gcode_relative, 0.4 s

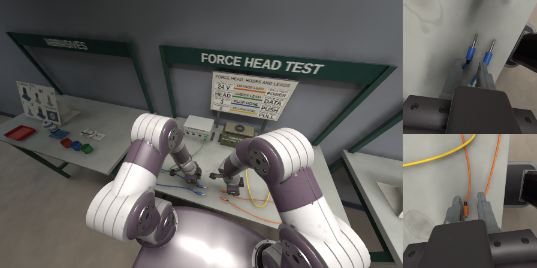R 304 -68 955, 6 -28 -96, -98 -17 -1, 26. L 309 132 929, 5 -26 -96, -98 -20 0, 26. Base. Camera 17 23 1635, 65 19 -73, 29 -96 0

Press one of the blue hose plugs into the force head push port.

T1 G91 G1 X-12.6 Y-8.9 Z-7.5 A0.0 B0.2 C-4.0 S25.8
T2 G91 G1 X-0.6 Y-6.4 Z-16.4 A-0.3 B-0.3 C-4.5 S25.8
